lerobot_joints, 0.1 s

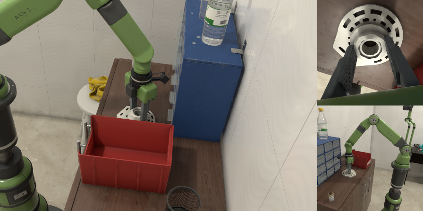R joints -14 50 95 -11 41 140, 435 106 33, 0 0 -100, 68 -73 0, 47. Camera 495 -716 776, 0 76 -65, 99 8 10
{"j1.pos": -13.6, "j2.pos": 49.6, "j3.pos": 95.0, "j4.pos": -10.6, "j5.pos": 41.1, "j6.pos": 139.7, "grip.pos": 45}

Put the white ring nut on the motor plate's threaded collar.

{"j1.pos": -13.6, "j2.pos": 49.6, "j3.pos": 95.0, "j4.pos": -10.6, "j5.pos": 41.1, "j6.pos": 139.8, "grip.pos": 60}
